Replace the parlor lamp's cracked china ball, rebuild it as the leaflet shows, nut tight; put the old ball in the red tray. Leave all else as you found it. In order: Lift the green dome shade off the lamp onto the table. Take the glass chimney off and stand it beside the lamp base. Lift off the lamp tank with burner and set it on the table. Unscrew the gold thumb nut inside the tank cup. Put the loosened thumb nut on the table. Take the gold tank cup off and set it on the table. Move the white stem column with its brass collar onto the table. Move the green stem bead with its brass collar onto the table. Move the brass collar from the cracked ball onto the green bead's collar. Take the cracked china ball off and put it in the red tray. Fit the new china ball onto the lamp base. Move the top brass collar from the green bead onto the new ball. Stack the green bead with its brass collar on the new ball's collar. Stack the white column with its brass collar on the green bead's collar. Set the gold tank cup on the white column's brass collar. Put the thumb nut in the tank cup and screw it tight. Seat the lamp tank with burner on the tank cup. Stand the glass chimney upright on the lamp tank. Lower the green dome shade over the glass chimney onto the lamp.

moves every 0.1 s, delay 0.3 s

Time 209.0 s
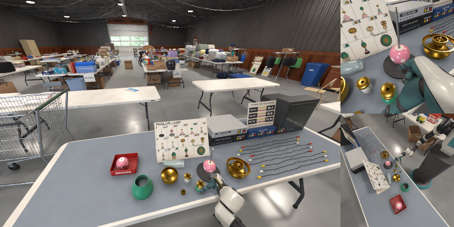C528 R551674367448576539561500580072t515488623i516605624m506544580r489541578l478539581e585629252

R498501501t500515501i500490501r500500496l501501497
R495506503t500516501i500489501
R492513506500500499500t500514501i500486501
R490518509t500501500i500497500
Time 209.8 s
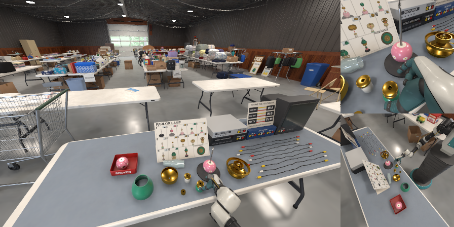C528 R549679369449577539561500580048t515504625i515591625m506543574r490540566l479539560e579633253

Rt499500500i499500500m499500500r500500499l500501500
Rt500499500i500501500r500500499
Rm500500501r499500500
Rt500503500i500496500
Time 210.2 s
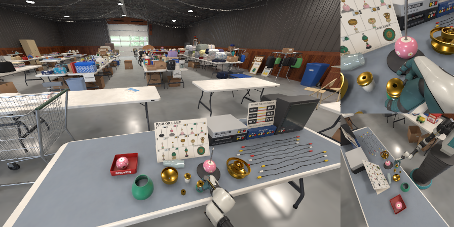C528 R546684371449577539561500580040t515509625i515585626m507543574r490540566l479539560e573636255

Rt500510500i500489500
Rt500511500i500489500
Rt500510500i500488500
Rt500508500i500494500
Rt500499499i500498499
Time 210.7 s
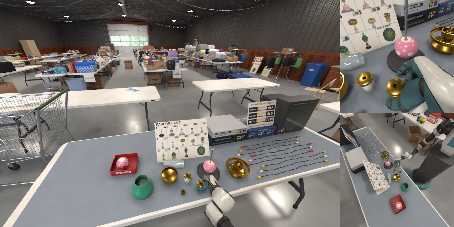C528 R546684372449577539561500580035t515512625i515580626m506543574r490540566l478539560e573636255

Rt501504498i501493498m500500499r500500499l501500499
Rt501510498i501487497m500500497r500500497l501500497
Rt501514497i501486497
Rt501514498m500500497r500500497l501500497
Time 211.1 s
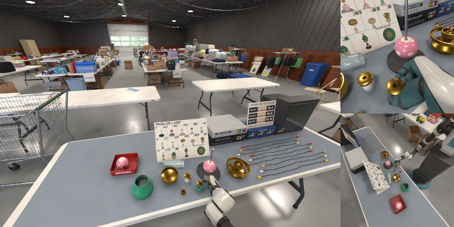C528 R546684372449577539561500580024t515519625i515573626m506543574r490540566l478539560e573636255

Rt501515497i502486497m500500497r500500497l501500498
Rm500500497l500500498
Rm500500497r500501497l500500498
hold
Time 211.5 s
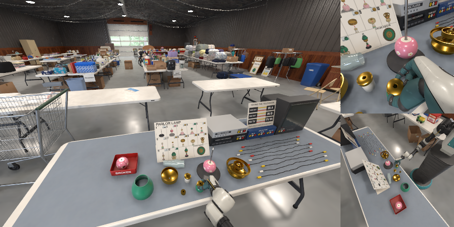C528 R546684372449577539561500580023t515519624i515571625m506544571r490540562l479540556e573636255

R499494499m500500497r500501497l500501498
R499484499
R501471502m500500497r500501498l500501498
R504457506
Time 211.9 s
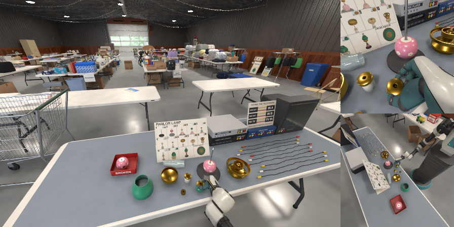C528 R546684371449577539561500580022t515520624i515571625m506544567r490541559l479540554e573636255

R508449512
R511447518t502514498m500501498r500501499l500501499
R514447523
R515447525
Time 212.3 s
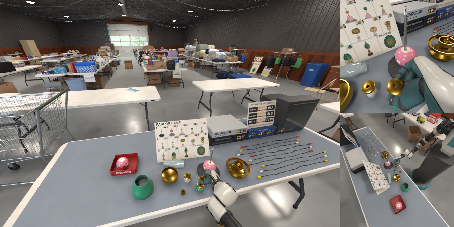C528 R548672373449576539561500579022t515520624i515571625m506544564r490542557l478541552e578634256

R516446526
R516447525
R516448525
R516453526
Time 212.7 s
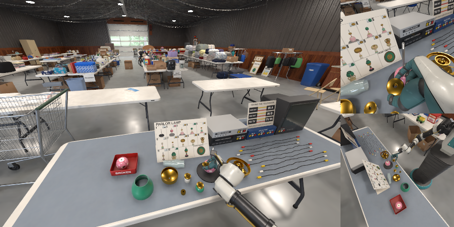C528 R553651382449577539561500580023t515520624i515571625m506545562r490542556l478542551e591623266

R516462526
R515477522
R513492519
R513503519
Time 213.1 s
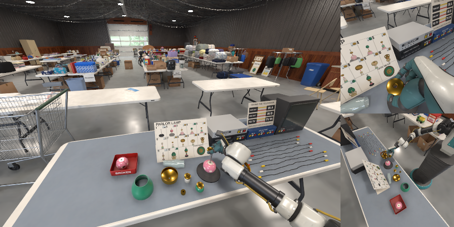C528 R559635391449577539560500580023t515520624i515571625m506545562r490542556l478542551e602607278

R510511516
R506517510
R501517503
R500509500
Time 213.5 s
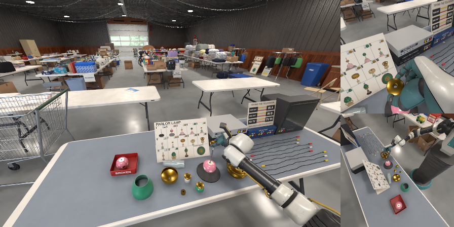C528 R566631400449577539560500580023t515520624i515571625m506545562r490542556l478542551e600605283

hold
R499498499
hold
hold
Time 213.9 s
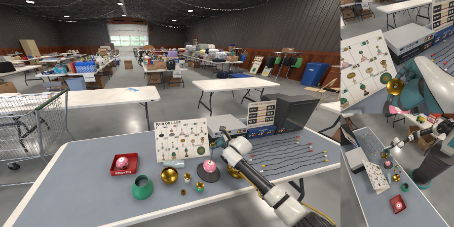C528 R567636402449577539560500580023t515520624i515571625m506545562r490542556l478542551e595611284

R499500499500500498500
R499501499500500497500
R499503499
R500504499
R500505499
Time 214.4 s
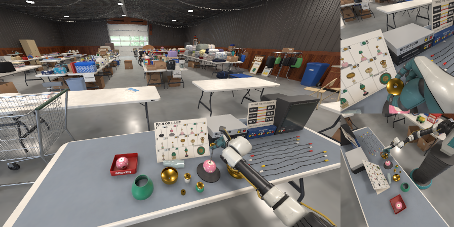C528 R567637402450577539560499580023t515520624i515571625m506545562r490542556l478542551e594611284

R500505499
R499504499
hold
hold
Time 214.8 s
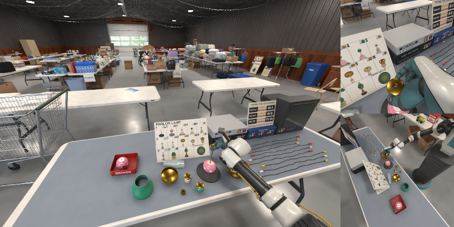C528 R567639402451578539560498580023t515520624i515571625m506545562r490542556l478542551e593613284

hold
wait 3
R500497498
hold
hold
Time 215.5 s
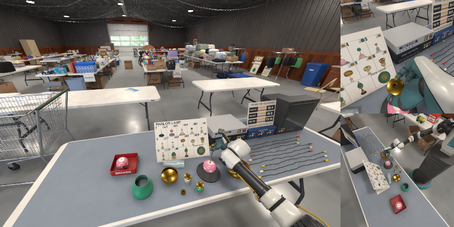C528 R567640402451578539560498580023t515520624i515571625m506545562r490542556l478542551e592614284

hold
R499507499
R499518499499500500500
R499530499
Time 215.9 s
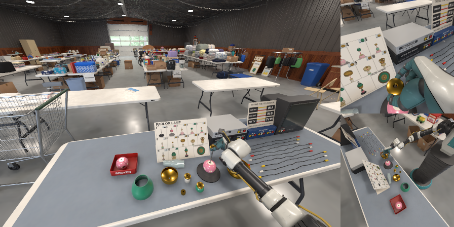C528 R567640401451578539560498580023t515520624i515571625m506545562r490542556l478542551e593613283

R499537500
R499542499
R499542499
R499540499
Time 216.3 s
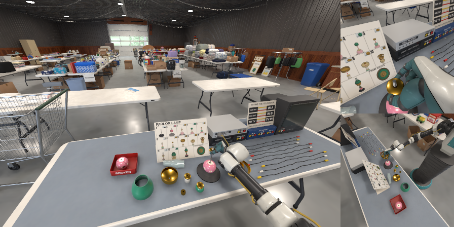C528 R567648402451578538560499580023t515520624i515571625m506545562r490542556l478542551e590617283

R499536499
R499528499
R499517499
R500507499
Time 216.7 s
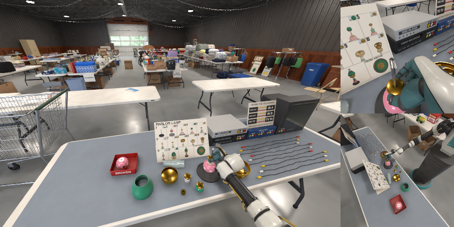C528 R567665402451578538560499580023t515520624i515571625m506545562r490542556l478542551e581624282

hold
hold
hold
hold
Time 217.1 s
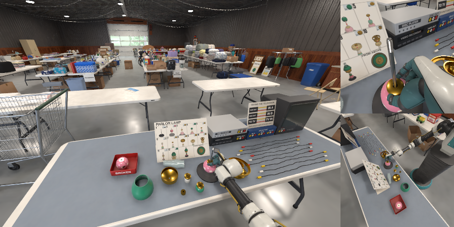C528 R567672402451578538560499580023t516520624i515571625m506545562r490542556l478542551e577627282

Rt499511498i501489498
R500497499t500504500i500496500
Rt500499500i500501500
R501495498t500497500i500503500
R505490495t500495500i500505500
R509483491t500483500i500517500m500499505r500500503l501498502
R511477486t500487500m500499506r500499504l500499502
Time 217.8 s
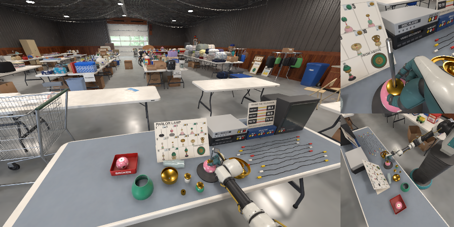C528 R567672402451578538560499580025t515519625i515572626m506545562r490542556l478542551e577626282

R508477480501503500500m500500506r500500505l501498506
R496484472501507501500m500500506r500499504l501499504
R482495466502511503500m500500506r500500503
R473507462503515504500r500500502l500500502
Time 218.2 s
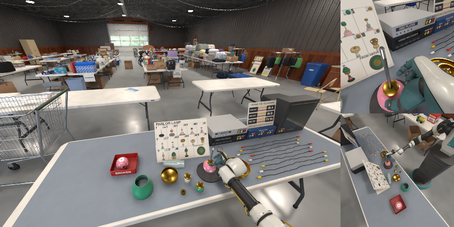C528 R570667399451578538561499580045t515505625i515587626m506544566r490542559l478540553e584624279

R469517460504517504500r500500502
R469523460504518503500l500500502
R469526460504518503500
R470526462504517503500r500499501l500500501
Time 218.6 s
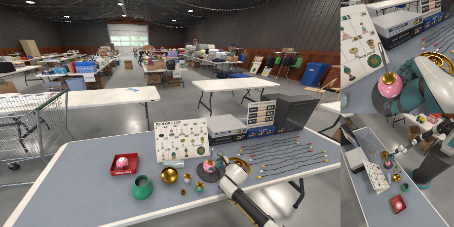C528 R566664387455576547571499570048t516504624i515590625m506544574r490542563l479539557e588625268

R472525464504516503500
R478519472503512503500r500499501
R484513481502508502500
R491506491501504501500r500500501
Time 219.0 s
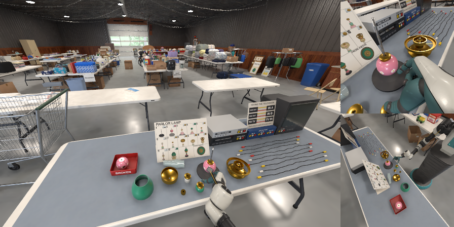C528 R556672374464572559585499553048t515504624i515590625m506544574r490541564l478539559e572637253

R496502496
hold
R499499500
hold
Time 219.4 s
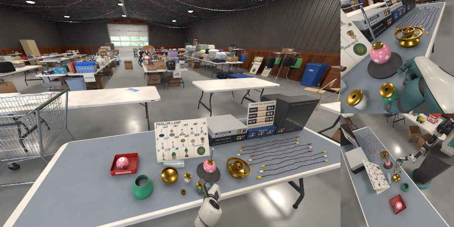C528 R549680364471568567592500539048t515504624i515590625m506544574r490540566l478539559e561641246

R498503502
R496509506
R495517511
R494524514
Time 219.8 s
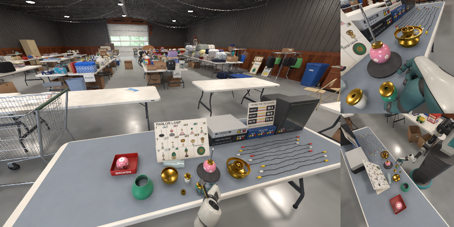C528 R549680364471568567592500539048t515504624i515590625m506544574r490540566l478539559e561641245

R493525514
R494521512
R496513508
R498506503
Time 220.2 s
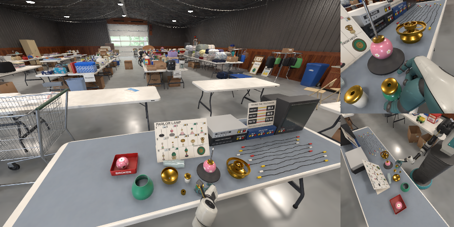C528 R547688368471568567592500539048t515504624i515590625m506544574r490540566l478539559e557642249

hold
hold
hold
Rt499511500i500489500
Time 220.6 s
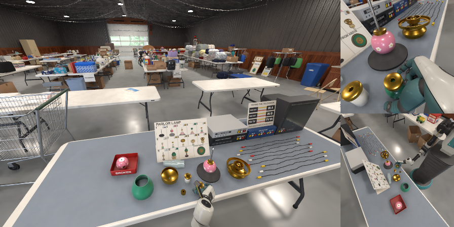C528 R546693371471568567592500539048t515504624i515590625m506544574r490540566l478539559e554642254

hold
Rt500511500i500489500
Rt500508500
Rt500502500i500495500
hold
